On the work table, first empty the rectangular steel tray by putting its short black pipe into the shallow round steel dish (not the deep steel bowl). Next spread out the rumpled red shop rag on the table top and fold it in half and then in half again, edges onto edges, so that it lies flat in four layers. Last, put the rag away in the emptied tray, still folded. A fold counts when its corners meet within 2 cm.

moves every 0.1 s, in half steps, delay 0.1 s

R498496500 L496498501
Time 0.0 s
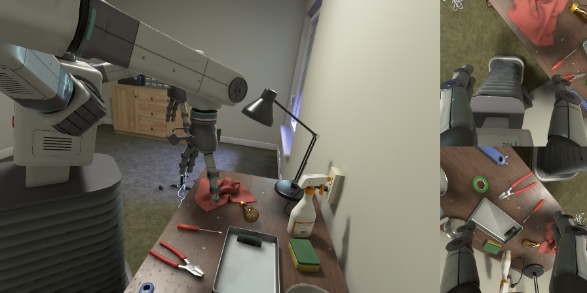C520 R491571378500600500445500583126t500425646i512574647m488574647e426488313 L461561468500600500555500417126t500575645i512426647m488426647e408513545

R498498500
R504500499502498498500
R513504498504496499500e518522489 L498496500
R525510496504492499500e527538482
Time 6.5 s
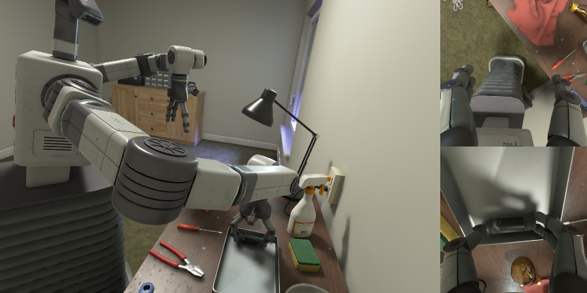C520 R532628396500600499404500526067t500457645i512542647m488542647e477541326 L461561468500600500555500417126t500575645i512426647m488426647e408513545

Ri500479497m500479497
hold
Rt500521497
hold
R498488502
R498478500
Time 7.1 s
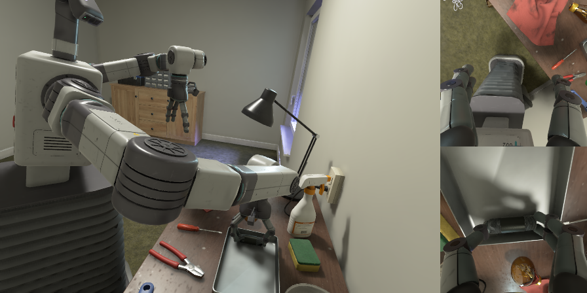C520 R532628396500600499404500526066t500458645i512541647m488541647e477541326 L461561468500600500555500417126t500575645i512426647m488426647e408513545

R498460500
R498448498
R501436492
R504436487
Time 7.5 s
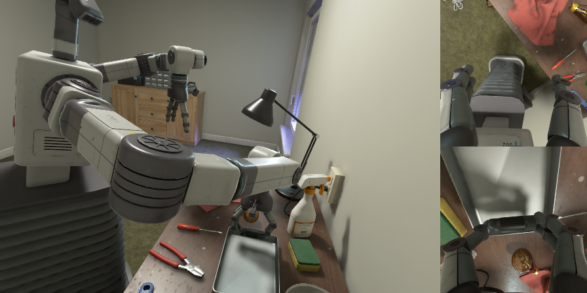C520 R532618396500600500404500526066t500458645i512541647m488541647e475539324 L461561468500600500555500417126t500575645i512426647m488426647e408513545

R505448485
R504462487
R501478494
hold
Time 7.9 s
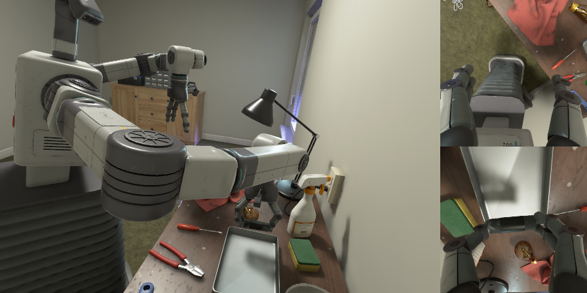C520 R534610393500600500404500526066t500458645i512541647m488541647e474537322 L461561468500600500555500417126t500575645i512426647m488426647e408513545

hold
hold
R504496487500492500500
R511494471500484500500
R521494447500470498500
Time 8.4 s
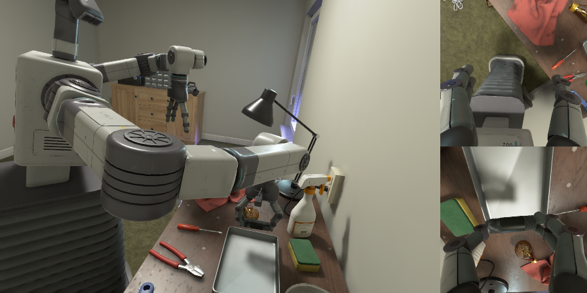C520 R534610392500600500403500524066t500458645i512541647m488541647e473537322 L461561468500600500555500417126t500575645i512426647m488426647e408513545

R530492430500458498500
R537492417500452500500
R539490413500450500500
R539492413500448500500
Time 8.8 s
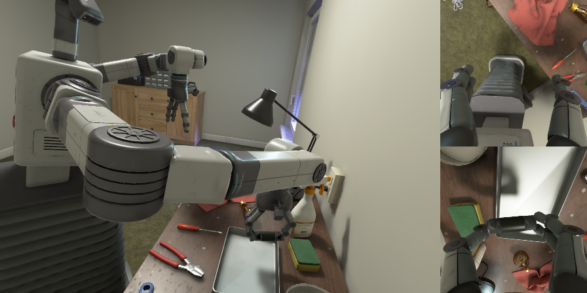C520 R541610379500600500400500497066t500458645i512541647m488541647e469535319 L461561468500600500555500417126t500575645i512426647m488426647e408513545

R540492411500448498500
R540492411500448498500
R538492411498448498500
R537496415498448500500
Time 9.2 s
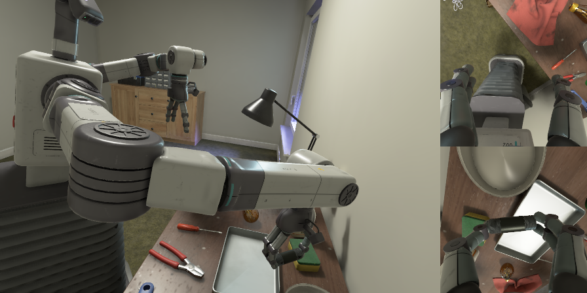C520 R551609358500600500410500457066t500458645i512541647m488541647e467534316 L461561468500600500555500417126t500575645i512426647m488426647e408513545

R536502419500454500500
R530520434500466500500
R523538447498478498500
R514550466
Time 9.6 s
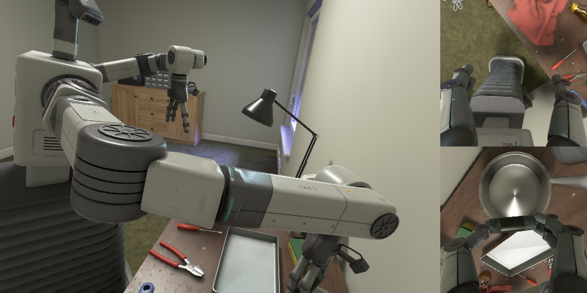C520 R558612342500600500426500433066t500458645i512541647m488541647e469535318 L461561468500600500555500417126t500575645i512426647m488426647e408513545

R507550481
R502544490
R499534496
R496522499
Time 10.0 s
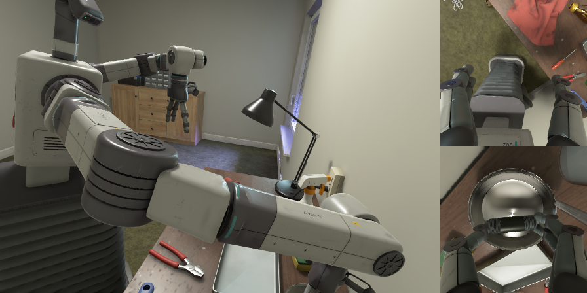C520 R560623338500600500427500431066t500458645i512541647m488541647e471538320 L461561468500600500555500417126t500575645i512426647m488426647e408513545

R496512501
R498502502
hold
hold
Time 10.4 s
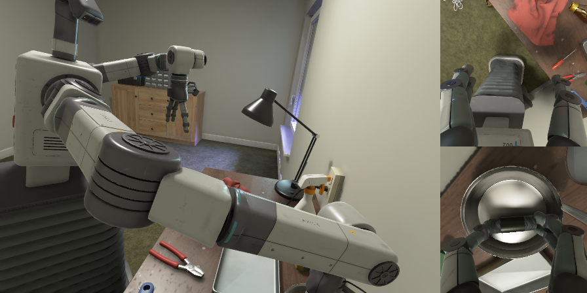C520 R560625338500600499427500431066t500458645i512541647m488541647e471538320 L461561468500600500555500417126t500575645i512426647m488426647e408513545

R496500501502498500500t500516498i500484498m500485498
Rt500505500i500495500m500495500
Rt500499500i500501500m500501500
Rt500499500i500501500m500501500
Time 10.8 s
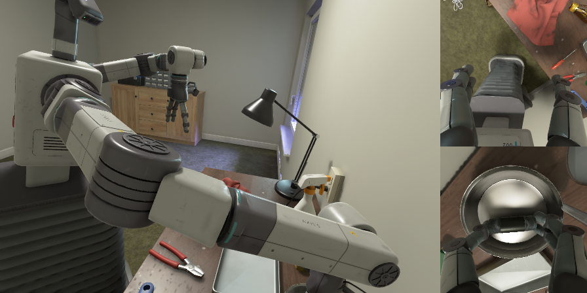C520 R560626338500600500428500431068t500457645i512542647m488542647e471539320 L461561468500600500555500417126t500575645i512426647m488426647e408513545

Rt500499500i500502500m500502500
Rt500499500i500502500m500502500
Rt500495500i500505500m500505500
Rt500490500i500509500m500508500
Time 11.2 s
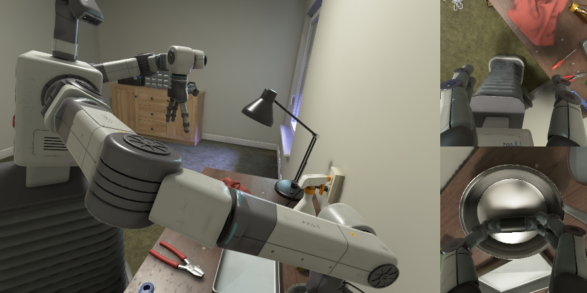C520 R560626338500600500428500431075t500454645i512545647m488545647e471539320 L461561468500600500555500417126t500575645i512426647m488426647e408513545

Ri500507500
R498496500t500496500
hold
hold
Rm500503500
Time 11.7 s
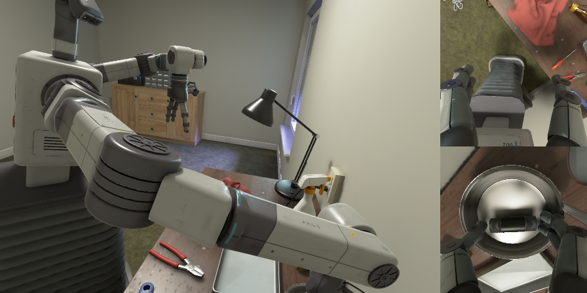C520 R560626338500600500428500431088t500447645i512552647m488551647e471539320 L461561468500600500555500417126t500575645i512426647m488426647e408513545

hold
hold
Rm500503499
hold
Rm500504499
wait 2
R496494499
R496488499m500505499
R496478499
R495460503
R495444505m500501500
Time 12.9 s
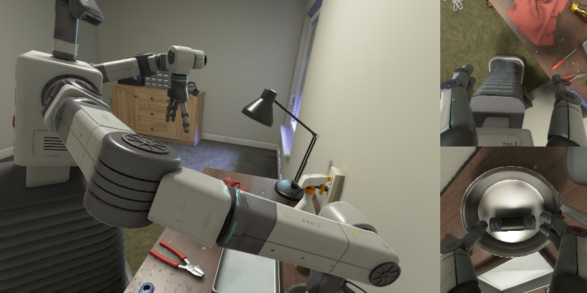C520 R560624338500600500428500431089t500447645i512552647m488554646e470537319 L461561468500600500555500417126t500575645i512426647m488426647e408513545

R492430513m500498501
R486424520m500497501
R486434520
R489452516
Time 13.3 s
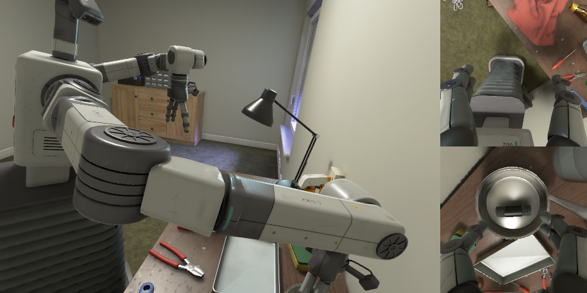C520 R558610341501600500428501431089t500447645i512552647m488553647e467534317 L461561468500600500555500417126t500575645i512426647m488426647e408513545

R492476509
hold
hold
hold
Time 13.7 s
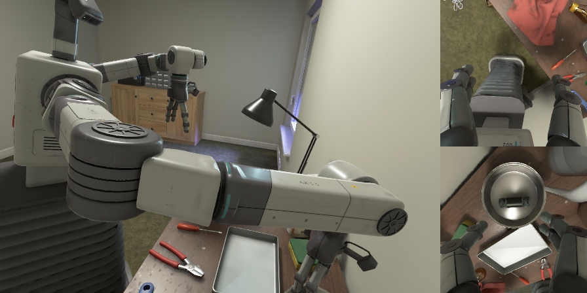C520 R557606342500600500428500431088t500447645i512552647m488552647e467533317 L461561468500600500555500417126t500575645i512426647m488426647e408513545

R489496514t500502501i500498500m500498500 L501504504500496500500t500497500i500503500m500503500
R478496533t500508501i500492500m500492500 L507512507500492500500t500492500i500509500m500509500
R462496556t500511500i500488500m500488500 L514526515500484500500t500488500i500512500m500512500
R450496577t500510500i500488500m500488500 L521534520500480498500t500489500i500511500m500511500
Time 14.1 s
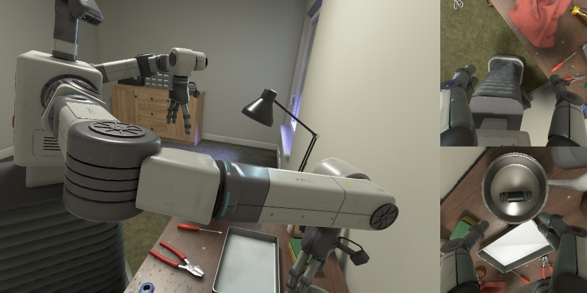C520 R553606349500600500428500431075t500453646i512546647m488546647e466533316 L463564469500600500560500420115t500567646i512435647m488435647e408515545

R442498589i500488500m500488500 L525540522500476498500t500492500i500511500m500511500
R439498597t500504500i500488500m500488500 L527544521500474500500t500494500i500511500m500511500
R436498599t500504500i500488500m500488500 L529546521500472500500t500495500i500511500m500511500
R439498597t500509500i500488500m500488500 L529544521500474500500t500494500i500511500m500511500
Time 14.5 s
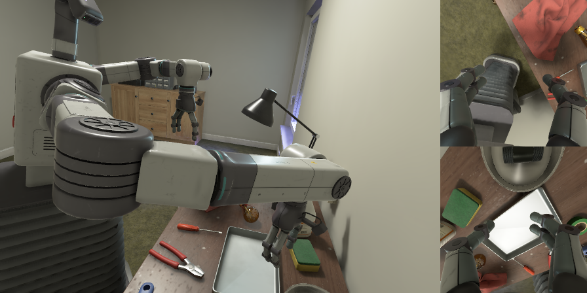C520 R541606368501600500428500431055t500460646i512531647m488532647e465532315 L470573474500600500574501433093t500558646i512448647m488448647e409519545

R439498597t500512500i500495500m500495500 L527544523500474498500t500493500i500511500m500511500
R439498595500498500500t500512500i500495500m500495500 L527544523500474498500t500492500i500511500m500511500
R437498597t500502499i500497499m500497499 L528544523500472498500t500491500i500511500m500511500
R439500597t500507498i500491498m500490498 L527544521500474500500t500491500i500512500m500512500
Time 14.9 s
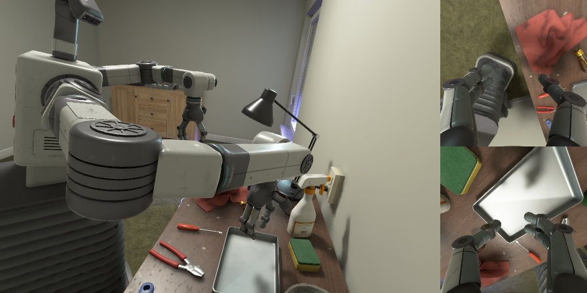C520 R530607386501600500428500430036t500471646i512525647m488525647e467533316 L475582478500600500584500446074t500550646i512459647m488459647e409522546

R439498597t500504500i500499500m500498500 L527542521500474500500t500491500i500512500m500512500
R439498597t500509498i500496499m500496499 L528544523500474500500t500491500i500512500m500512500
R439498597t500500501i500503501m500503501e543524542 L528542523500474498500t500491500i500506500m500506500
R437498597t500500501 L527544523498474498500t500488500i500506500m500506500
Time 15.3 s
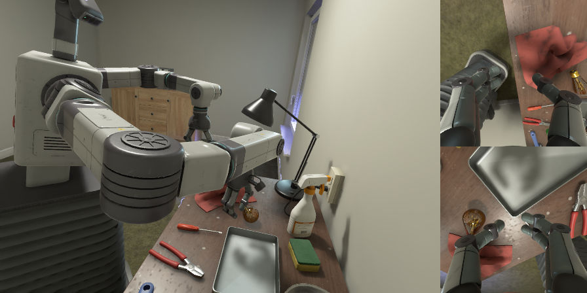C520 R516607409501600500428500430025t500478644i512520646m488520646e475539324 L483593483499600500594501465047t500538646i512474647m488474647e411528544

R439496595500498500500 L527544523500474498500t500488500
R437500597 L528544523500472498500t500497499i500504499m500504499
R439502595 L527544519500474500500t500489496i500510497m500510497
R442506591 L525548521500476500500t500495500i500500499m500500499
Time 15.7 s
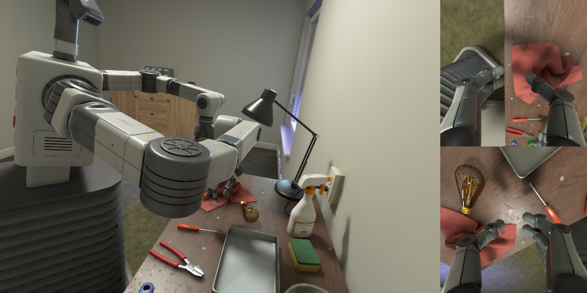C520 R506608426501600500429500430029t500476646i512523647m488522647e482543333 L488601487500600500598500482035t500529646i512478646m488478646e412532543

R453522573 L519558518500480498500t500491498i500504499m500504499
R467538551 L512562512500486498500t500502501i500495501m500495501
R481544527 L505554505t500501501i500497501m500497501
R490536508 L500538500
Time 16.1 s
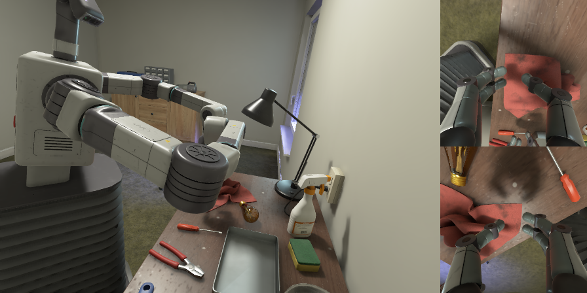C520 R497615440500600499429500430029t500476646i512523647m488523647e490551347 L492615490499600500600501494028t500524645i512479646m488479646e414539540

R496520499 L498520500
hold
hold
L496498501500498500500
hold
